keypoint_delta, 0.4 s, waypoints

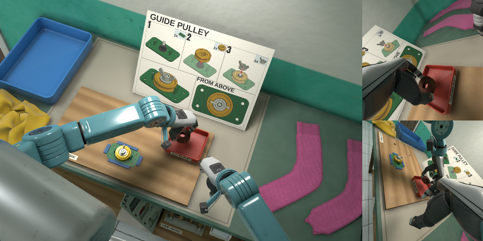R 139 1027 403, 0 100 0, -33 0 94, 40, tips 15 9 125, 15 84 125, 7 44 74. L 73 1076 580, -1 100 0, -86 -1 -51, 27, tips 15 -18 124, 16 -76 125, 6 -45 63. Base. Camera 1155, 5 86 50, 100 -6 0

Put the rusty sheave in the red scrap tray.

R500499501500501494499501503t500499500i500500500m500500500 L504502499515500507491499493t501480496i502519496m500500501 B500501500
